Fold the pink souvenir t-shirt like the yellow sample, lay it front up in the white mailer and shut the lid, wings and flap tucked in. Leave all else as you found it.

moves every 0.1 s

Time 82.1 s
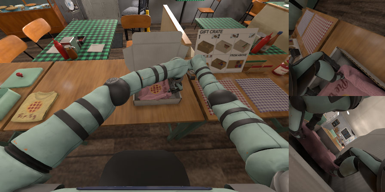C556 R537620367459591510409459495003t512528605i518543606m505544606e575581294 L541621336460591510408460496003t512475605i518460605m503459606e477564293 E500547

L498497498
hold
L498498498
hold
R498498498 L498498499
R497498499501500499500 L497499500500500499500
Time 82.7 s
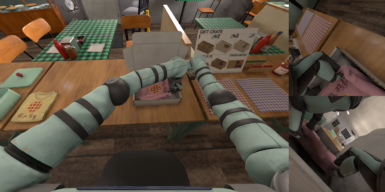C556 R537620367459591510409459495003t512528605i518543606m505544606e575581294 L541620336460591510408460496003t512475605i518460605m503459606e476564293 E500547

R497499500 L497500500501500498500e497498502
R497499500501501499500 L497500501501500498500e496497503
R497499500501501498500 L497500501501500498500e497498502
R498500500501501498500 L497500501e497499502
R498499499 L497499500500501499500e499499501
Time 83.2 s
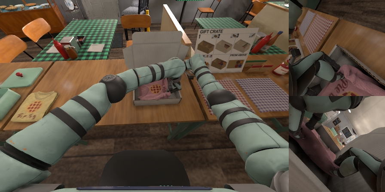C556 R536620368462592512408462496003t512528605i518543606m505544606e574580294 L540621337463592511407463496003t512475605i518460605m503459606e473562295 E500547

Le500501499
hold
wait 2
Rt504533484 Lt504464484
Rt503526488i498484492m499493495 L498498499501500500500t503471489i498514493m501506496
R498497497500500499500t501508497i499504500m499505499 L499498498t501489496i500496499m500492499e501495500
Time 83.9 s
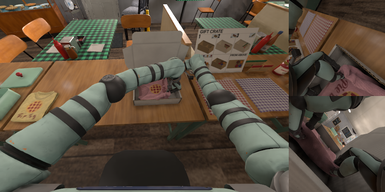C556 R536621368461592512408462496003t512528605i518543606m505544606e574581294 L540621337463592512407463496003t512475605i518460605m504459606e473563295 E500547

Rt500492500i500515500m499512500 Lt500506499i500482501m500481501e502494500
Rt500488500i500517500m499516500 Lt500510499i500479500m500485500
R499498497501499500500t500486500i500516498m499515499 L499498498t501513500i499481499m500486499
R500496496501499498500t500492500i500508499m500508500 L500496498500499498500t500507500i500491500m500494499e500497500
R500493496500500497500t500498500i500502500m500502500 L501494497500499497500t500502500i500498500
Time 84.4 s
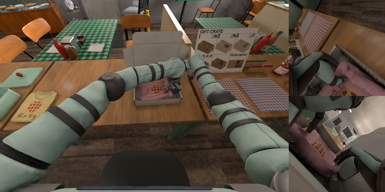C556 R536620367463592512407464494034t512516605i518563605m503563605e574581294 L540621337464593512407464496034t513484604i517437605m504439605e472560296 E500547

R501490497500500497500 L501491498501500497500i500502500
R502489497500500497500 L501488498501500497500t500499500i500502500
R502486497500500497500i500499500 L501486498500500497500
R501485497501500497500 L500486498500500497500
R499485497501500495500 L498485497500500495500
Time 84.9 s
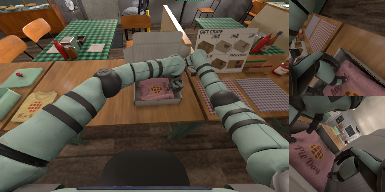C556 R537615367469594512405469495033t512517605i518562605m503562605e578581293 L542616337469594513405469496033t513483604i518438605m504438605e469558298 E500547

R497484496500500494500 L497484497500500493500
R496483495500500493500 L496483496500500492500
R496482494500500492500 L495481495500500492500
R496480494501500493500 L494480493500500493500
R495478493501500493500 L494479493500500493500
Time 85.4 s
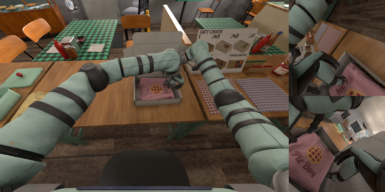C556 R536606365482597513402482495033t512517605i518562605m503562605e581579293 L541607335483598513402483495033t513483604i518438605m504438605e458556302 E500547

R494477493500500493500 L493478494501500493500
R493479494500500494500 L492478494500500493500
R495486496500500496500 L494486495
R498494498 L498495498
hold
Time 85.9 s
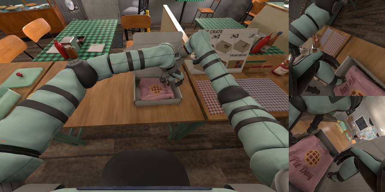C556 R535598363491599514400492495033t512517605i518562605m503562605e582576294 L539599333491599514400492495033t513483604i518438605m504438605e451554304 E500547

hold
hold
hold
R499493494499504501500t500496500i500504500m500504500 L487494499500495497500t500504500i500496500m500496500e485496502
R500489490498509502500 L476489500499490495500
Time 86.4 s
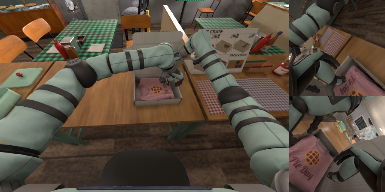C556 R535598362490599513400491497034t512516605i518562605m503563605e583576293 L537598333492599513401493492034t513484604i518438605m504437605e447553304 E500547

R501488490497510502500 L472487499498489495500
R502488490497510501500 L473488500498489496500
R501486491497510501500 L474489501498488496500
R501486492497510502500 L475489500498488495500
R501485493497510502500 L475488501498489495500
